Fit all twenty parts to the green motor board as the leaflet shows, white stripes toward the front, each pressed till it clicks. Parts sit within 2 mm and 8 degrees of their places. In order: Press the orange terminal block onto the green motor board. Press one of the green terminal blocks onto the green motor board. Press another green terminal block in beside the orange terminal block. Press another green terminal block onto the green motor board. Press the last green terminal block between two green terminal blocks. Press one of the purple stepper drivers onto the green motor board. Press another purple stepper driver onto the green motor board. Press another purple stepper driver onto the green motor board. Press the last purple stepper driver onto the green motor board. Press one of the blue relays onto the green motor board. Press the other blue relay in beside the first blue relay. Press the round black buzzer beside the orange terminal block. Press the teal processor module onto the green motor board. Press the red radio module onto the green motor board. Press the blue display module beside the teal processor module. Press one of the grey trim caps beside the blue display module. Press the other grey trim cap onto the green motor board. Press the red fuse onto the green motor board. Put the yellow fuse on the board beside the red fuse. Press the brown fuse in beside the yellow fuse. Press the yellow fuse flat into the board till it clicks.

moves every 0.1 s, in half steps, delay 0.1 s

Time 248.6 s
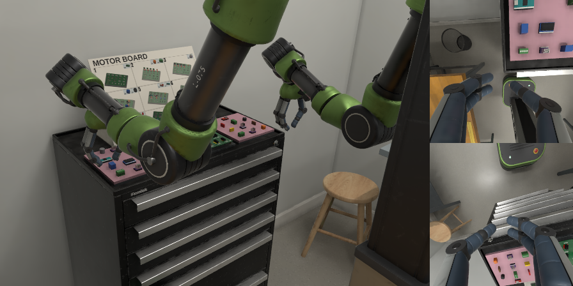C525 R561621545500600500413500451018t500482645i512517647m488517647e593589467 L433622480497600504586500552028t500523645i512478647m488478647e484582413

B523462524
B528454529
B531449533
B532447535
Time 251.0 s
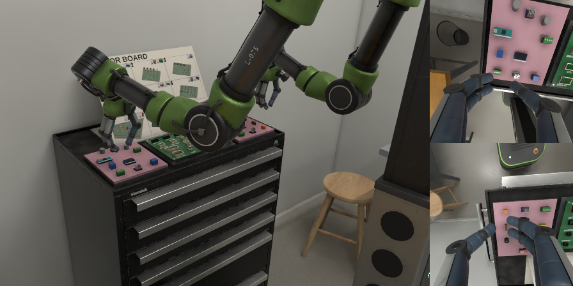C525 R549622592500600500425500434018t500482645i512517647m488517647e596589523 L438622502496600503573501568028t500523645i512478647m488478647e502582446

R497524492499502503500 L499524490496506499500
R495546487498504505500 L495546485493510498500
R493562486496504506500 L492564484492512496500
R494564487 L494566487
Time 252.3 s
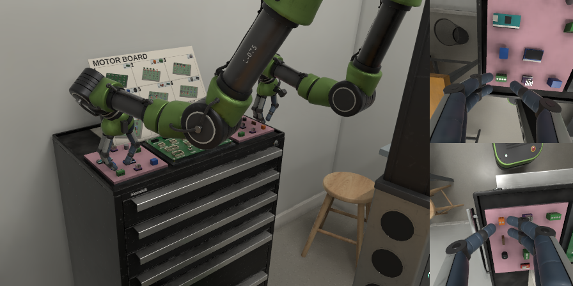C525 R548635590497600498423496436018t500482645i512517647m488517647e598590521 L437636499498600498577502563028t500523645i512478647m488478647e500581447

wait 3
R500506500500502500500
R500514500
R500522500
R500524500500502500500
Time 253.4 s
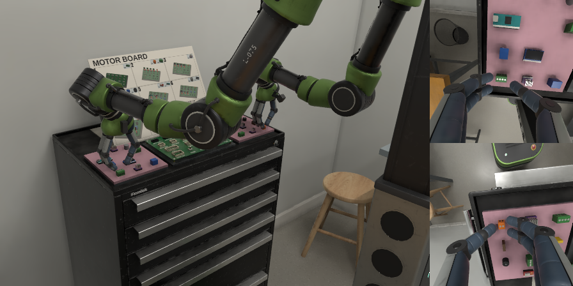C525 R548640590497600498423496437014t500484646i512515647m488515647e598589521 L437636499498600498577502563028t500523645i512478647m488478647e500581447

Rt500505500i500494500m500494500
Rt500501500i500499500m500494500
Rt500501499i500498499m500498499
Rt500505498i500495498m500496498
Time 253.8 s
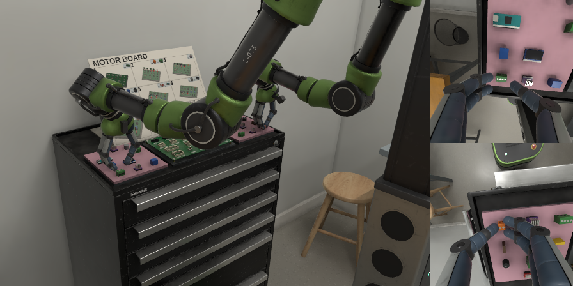C525 R548641591497600498422496437007t500487646i512512648m488510648e598589521 L437636499498600498577502563028t500523645i512478647m488478647e500581447

Rt500510496i500492497m500494497
Rt500509497m500495498
Rm500495498
Rt500507497
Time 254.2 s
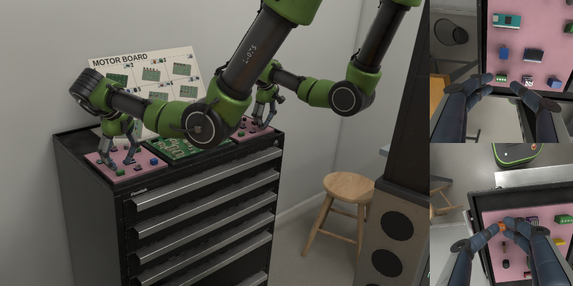C525 R548641591497600498422496437005t500489645i512511647m488510647e598589521 L437636499498600498577502563028t500523645i512478647m488478647e500581447

hold
R502492499
R502480499500502500500i500492497m500495498
R495460498t500507497
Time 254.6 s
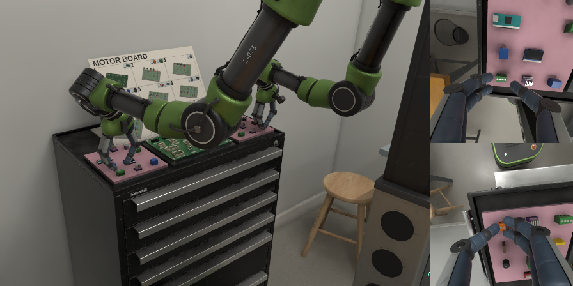C525 R548641590497600498422496437004t500489645i512512647m488508646e598589521 L437636499498600498577502563028t500523645i512478647m488478647e500581447

R482444496t500507497i500491496
R449442492m500498499
R413448488i500490496
R374464485t500508497
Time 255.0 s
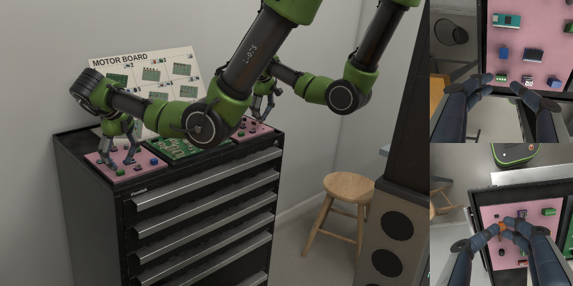C525 R541632590497600498422497438003t500489645i512512647m488507646e594588524 L437635499498600498577502563028t500523645i512478647m488478647e500581447

R349478480
R334490479m500497499
R330494479i500489496
R333498477t500509496i500489495
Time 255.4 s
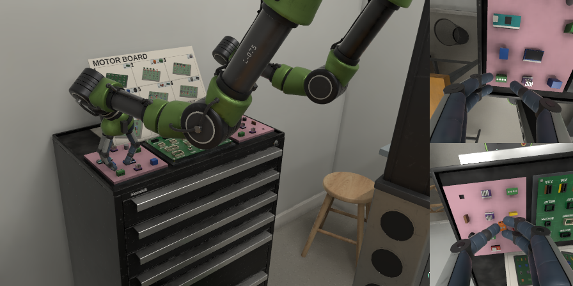C525 R520630588498600498422497438003t500490645i512512647m488507646e581583529 L437636499498600498577503563028t500523645i512478647m488478647e500581447

R344502478
R371512481
R402522485
R442530491
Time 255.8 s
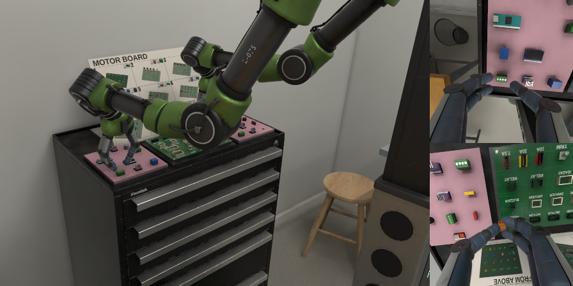C525 R496631585498600498422497438003t500490644i512512647m488507646e562572534 L437636499498600498577502563028t500523645i512478647m488478647e500581447

R471532495
R490524497
hold
hold
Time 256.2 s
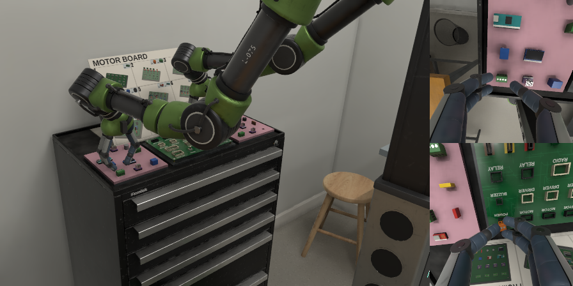C525 R490636584498600498422497438003t500490644i512512647m488507646e554565536 L437636499498600498577502563028t500523645i512478647m488478647e500581447

R504500499
hold
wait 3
R505498502
hold
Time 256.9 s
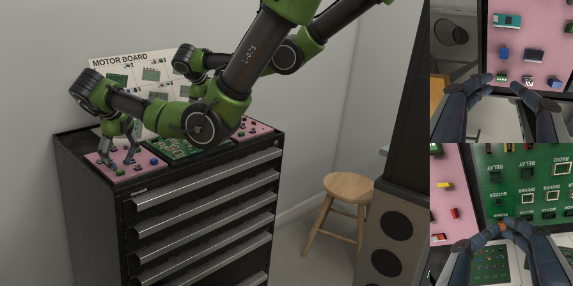C525 R490637584497600498422497438003t500490644i512512647m488507646e554565536 L437636499498600498577502563028t500523645i512478647m488478647e500581447

hold
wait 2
Rt500508497i500488495
hold
hold
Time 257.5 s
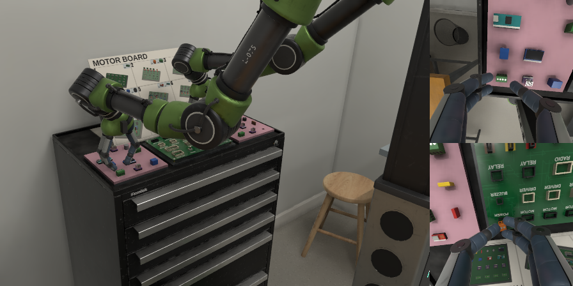C525 R490637584497600498422497438003t500490644i512512647m488507646e554565536 L437636499498600498577502563028t500523645i512478647m488478647e500581447

R504498499496512506500 L504506501
R506500500491522510500 L504512501
R506500500491520510500 L504520501
R504502501 L504522501
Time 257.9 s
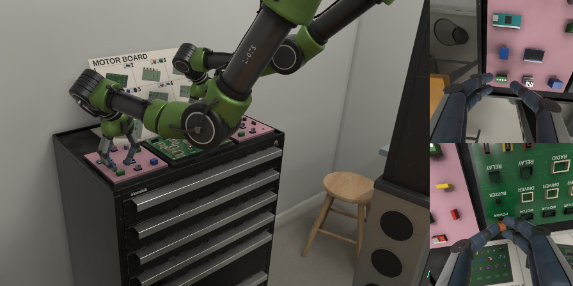C525 R490637584494600495418493443003t500490645i512512647m488507646e555565537 L437637499498600498577502563028t500523645i512478647m488478647e500582447

R504502499497506503500 L502520499
R504504499 L502518499t500496500i500505500m500505500
R504508499 L502514499t500495500i500506500m500506500
R504510499 L502510499t500495500i500506499m500506499
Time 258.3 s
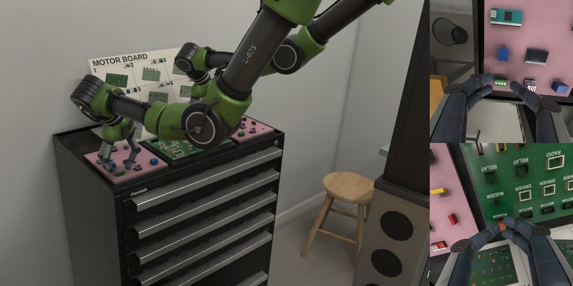C525 R490637584492599494416490446003t500490645i512512647m488507646e555565538 L437640499498600498577502563026t500522645i512479647m488479647e500581447

R502512499 Lt500495500i500505499m500505499
R502512499 Lt500498499i500502499m500502499
R502510499 Lt500495498i500504499m500505499
Lt500491496i500507497m500508497
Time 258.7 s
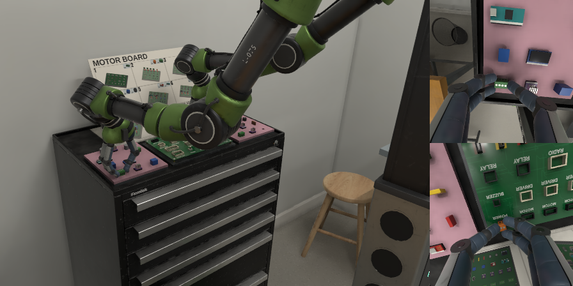C525 R490639584492599494416490446002t500490644i512511646m488507646e555564538 L437641499498600499577502563017t500518645i512484647m488483647e500581447

Lt500490496i500508497m500509497
Li500508497
hold
hold
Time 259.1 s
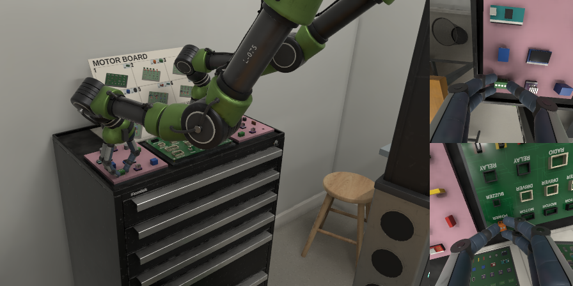C525 R490639584492599494416490447002t500490644i512511646m488507645e555564538 L437641499498600499577502563015t500517644i512485646m488484646e500581447

hold
Rm500499500
R504508499
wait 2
R504502499t500504499i500494498m500499500 L501490502500498500500
R502498499t500499500i500499500m500499500 L501480502
R502488499t500498500i500501500m500502500 L503460508
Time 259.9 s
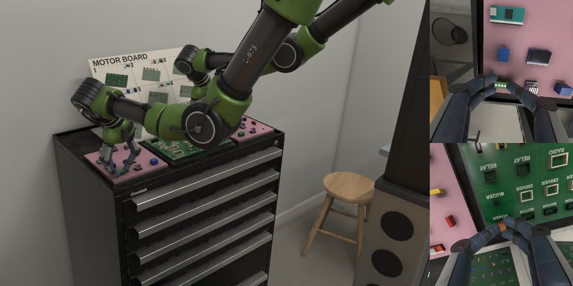C525 R490639584492599494416490447003t500490645i512512647m488507646e555564538 L437641499498600498577502564015t500517644i512485646m488484646e500581447

R504478501t500497500i500502500m500503500 L507446519
R515462506502498499500t500497500i500503500m500505500 L517440549
R532448514502496499500t500501500i500500499m500501500 L529446583
R568452531502492499500t500496500i500504500m500508500 L541460619
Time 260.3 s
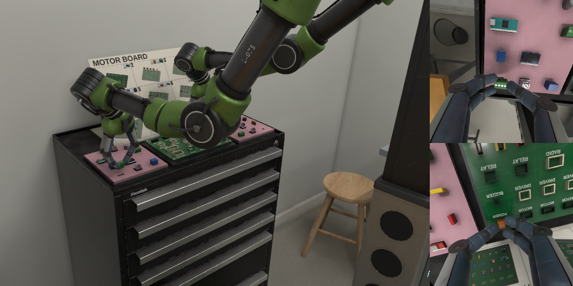C525 R490636585492600494416490446008t500486645i512514647m488509646e556565538 L437635502498600498577502564015t500517644i512485646m488484646e500581448

R600464550503490497500t500495501i500504500 L548476644
R627480566503488497500 L551488660
R637494571505486496500m500504501 L553494666
R624508565505486496500t500498500 L551500660
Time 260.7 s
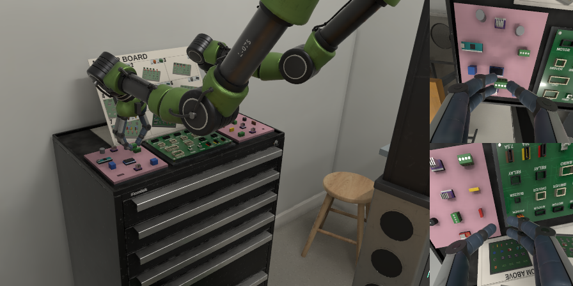C525 R503630591493600495419492442018t500482645i512518647m488516646e565573537 L444630522498600498577503564015t500517644i512485646m488484646e499577458

R600518550t500499500 L548506651
R566526530503492497500 L541514625
R535530515 L531524595
R515524506 L520532559
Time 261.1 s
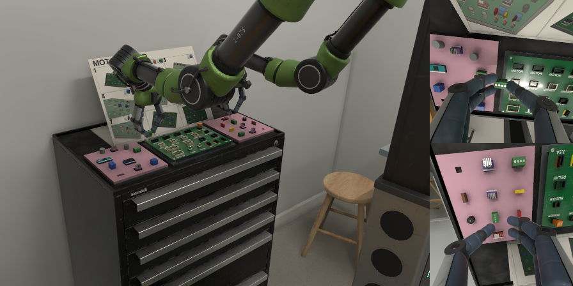C525 R520633601495600496423494437020t500481646i512518647m488518647e577579536 L452631549498600497577503564015t500517644i512485646m488484646e496566475

L510534528
L505526509
hold
hold
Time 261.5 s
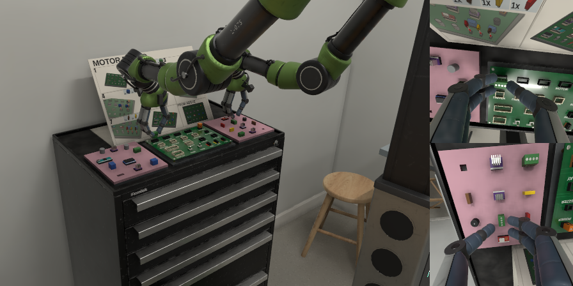C525 R521636601496600497423495436021t500481646i512518647m488518647e577579536 L454636555498600498577503564015t500517644i512485646m488484646e495563478

hold
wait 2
R501498497
hold
L502496495
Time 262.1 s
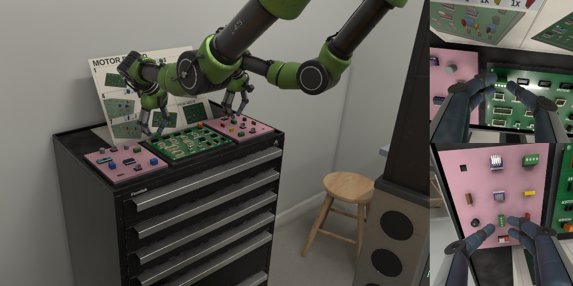C525 R521636601496600497423495436021t500481646i512518647m488518647e577580536 L454637555498600498577502564015t500517644i512485646m488484646e495563478

hold
hold
hold
hold
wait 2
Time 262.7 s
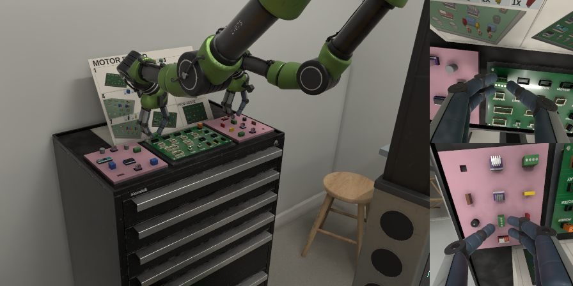C525 R521636601496600497423495436021t500481646i512518647m488518647e577580536 L454637554498600498577502564015t500517644i512485646m488484646e495564478

L501498497
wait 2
R501506497 L502498499496500499500
R501514497 L502500499491500499500
R501520497500502500500
R501522497 L502500499
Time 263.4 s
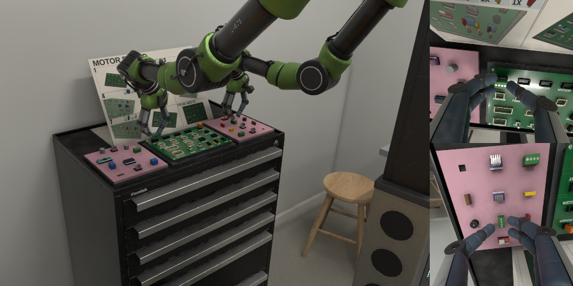C525 R521637601496600497423495436021t500481646i512518647m488518647e577580536 L454637554499600496577504564015t500517644i512485646m488484646e495562479

R501520497 L503502497
R501518497t500504500i500496500m500496500 L503504497
R501514497t500505500i500495500m500495500 L503506497
Rt500505500i500495500m500495500 L503510497
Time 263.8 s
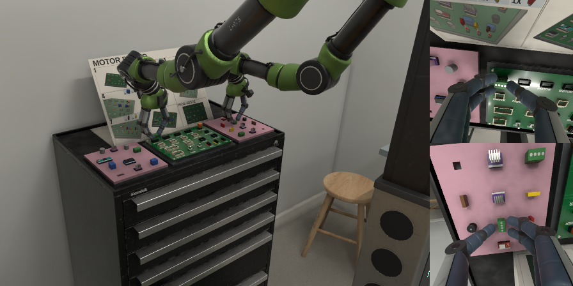C525 R521640601496600497423495437017t500483646i512517647m488517647e577579536 L454638554499600494577505564015t500517644i512485646m488484646e494561480

R501504497t500505500i500495500m500495500 L503512497
Rt500502499i500498499m500498499 L501516497
Rt500505498i500496498m500496498 Lt500492498i500507498m500509497
Rt500509496i500493497m500493497
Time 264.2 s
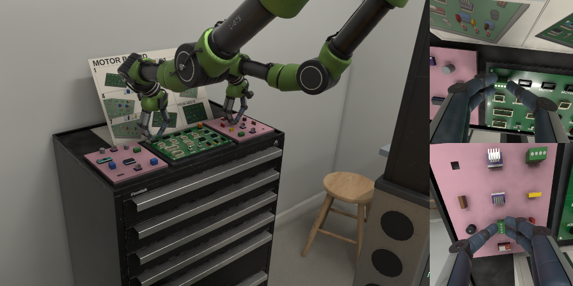C525 R521641601496600497423495437010t500486646i512513647m488513647e577579536 L454639554499600494577505564014t500516644i512485646m488484646e494560481

Rt500510496i500492497m500492497
R500500500 L501506497
Rm500492497
hold
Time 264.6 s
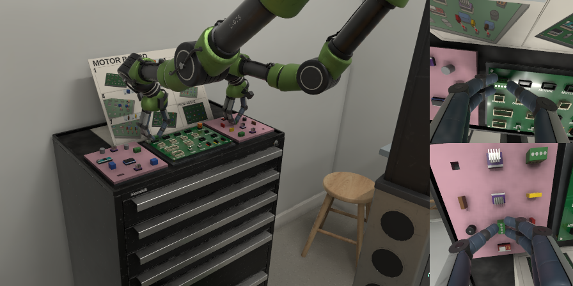C525 R522641601496600497423495437008t500487645i512513646m488513646e577579536 L454639554499600494577505564014t500516644i512486646m488485646e493559481

hold
hold
hold
R497500499
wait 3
R498492501500498500500 L501502497t500494498i500504499m500507498
R497478499500496500500 L501498497t500498499i500502499m500502499
R492458496500492500500 L501488497t500501500i500499500m500499500
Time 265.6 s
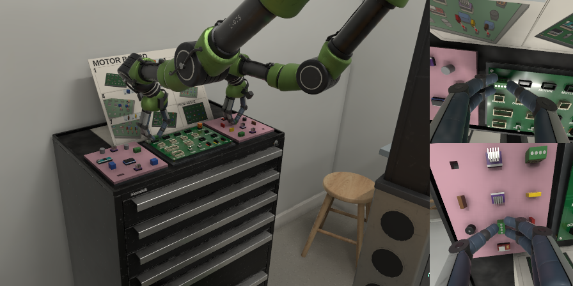C525 R521641601496600497423495437008t500487645i512513646m488512646e577579537 L454639554499600494577505564014t500516644i512486646m488484646e493560481

R486440490500484500500 L501476496t500502500i500498500m500498500
R467440478500462500500 L495458487t500503500i500497500m500498500
R449448463500440500500 L486442473503500501500t500500499i500500499m500500499
R430466450500420500500 L470450438504500501500t500502500i500496500m500497500
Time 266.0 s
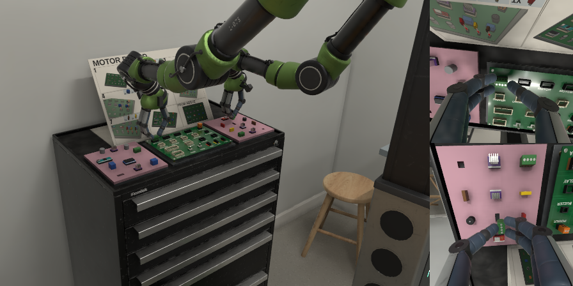C525 R518633599496600496431495428008t500487645i512513646m488512646e576580535 L453635554499600495577505564020t500519644i512483646m488482646e495563479

R416480442500406500500 L453466413504502501500t500503501
R407490439500398500500 L445490403504502501500i500496501m500496501
R405496440501396502500 L448510410504502501500i500497501
R403498441501394502500 L464526438t500501500
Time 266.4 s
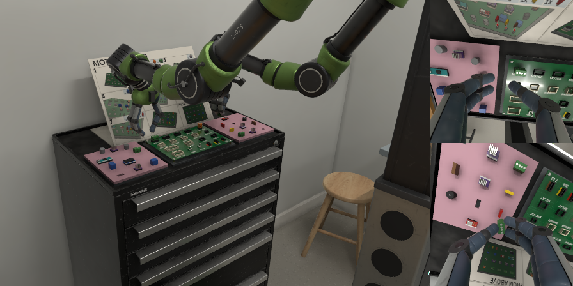C525 R507630592499600495468495405008t500487645i512513646m488512646e574580531 L447630544498600497577503564025t500522645i512480646m488480646e494568471

R405500440501394502500 L481532464t500501500
R408500441501396502500 L495526485
R413504444501402502500
R426512452501416502500
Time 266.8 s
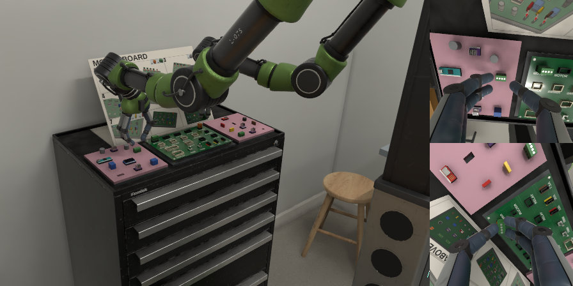C525 R491630583502600495525494403008t500487645i512513646m488512646e571579528 L442635536498600498578502563027t500523645i512478647m488478647e493570467

R440524462499432503500
R462534475499456503500
R480536486
R494526494
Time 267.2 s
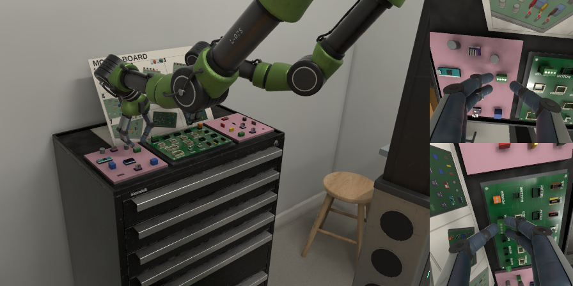C525 R480634576504600496562494422008t500487645i512513646m488512646e567577528 L442636536498600498577503563027t500523645i512478647m488478647e493570467

R501514497
hold
R504502499
L504498499
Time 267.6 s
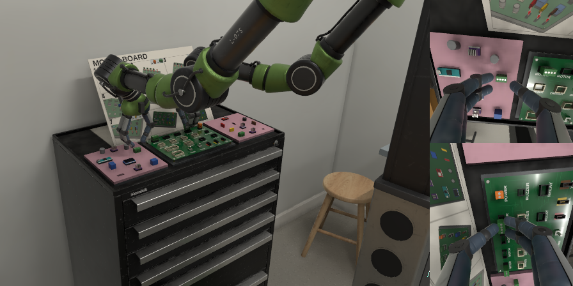C525 R479636576504600496564494423008t500487645i512513646m488512646e567577528 L442636536498600498577503563027t500523645i512478647m488478647e493570467

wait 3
R504498499
R504496499 L504498501
hold
hold
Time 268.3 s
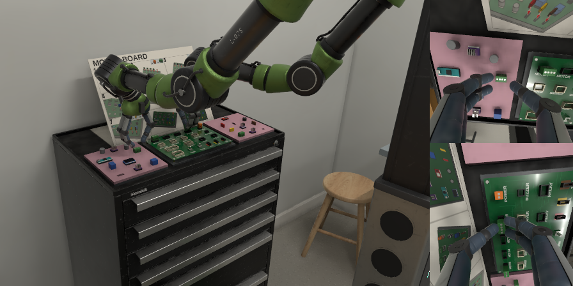C525 R479637576503600496564494423008t500487645i512513646m488512646e568577528 L442636536498600498577503563027t500523645i512478647m488478647e493570467

R504498499
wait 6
R504498499501498502500 L501504497
R504498501503498501500 L501512497
L501518497
